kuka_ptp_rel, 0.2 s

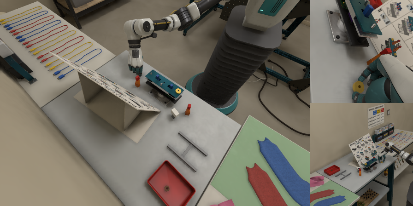R joints 48 42 62 60 -84 -47, 572 -509 17, 0 0 -100, 86 51 0, 12, tips 15 27 124, 15 66 126, 6 43 74, -10 40 66, -21 39 60. Torso joints 249. Base. Camera 1043 -207 630, -46 -20 -87, -43 90 2

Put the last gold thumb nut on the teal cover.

PTP_REL {A1 0.08, A2 0.00, A3 -0.18, A4 -0.01, A5 0.02, A6 -0.12}
GRIP(0.0)
SET_thumb({thumb_x 0.0, thumb_y 1.5, thumb_z 0.0})
SET_index({index_x 0.1, index_y -2.6, index_z 0.0})
